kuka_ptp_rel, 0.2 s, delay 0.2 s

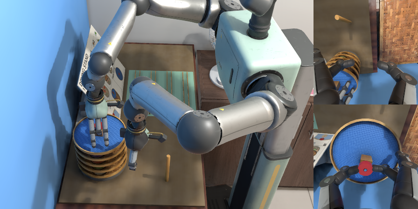R joints 107 5 -115 77 -71 22 72, 582 -17 226, 0 0 -100, 2 100 0, 26, tips 0 -23 129, 23 77 146, 0 20 130, -23 78 145. L joints 118 34 -117 118 -70 14 60, 464 161 251, 0 0 -100, 36 93 0, 50, tips 0 35 131, 23 -103 129, 0 -33 132, -23 -103 129. Torso joints 854. Camera 559 983 1332, -13 -69 -71, -99 16 2

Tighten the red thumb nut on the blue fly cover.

R: PTP_REL {A1 -0.24, A2 -0.11, A3 0.01, A4 -0.19, A5 -0.03, A6 -0.15, A7 7.23}
R: GRIP(11.0)
L: PTP_REL {A1 -0.19, A2 0.01, A3 -0.10, A4 0.02, A5 0.13, A6 -0.25, A7 0.00}
L: GRIP(50.5)
SET_torso({t1 1.9})
